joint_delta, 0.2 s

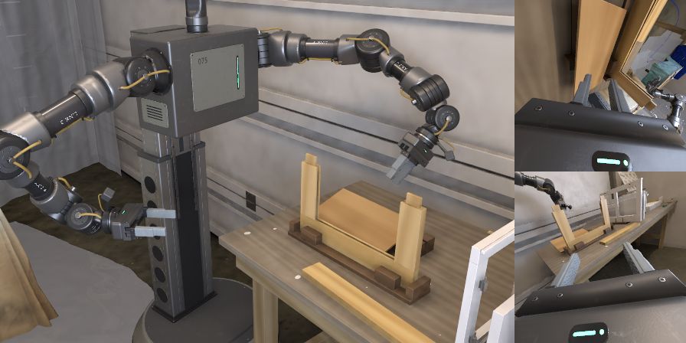R joints 9 79 -107 122 72 28 40, 284 -353 137, 82 58 0, 58 -82 0, 80. L joints 96 18 -132 51 -46 68 126, 616 193 167, -33 -56 -76, -13 -77 62, 32. Torso joints 731. Camera 1178 -1018 731, -61 69 -39, 75 66 -2

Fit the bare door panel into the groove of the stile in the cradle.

R500504500504500502499500 L409479449364610624491500 T497
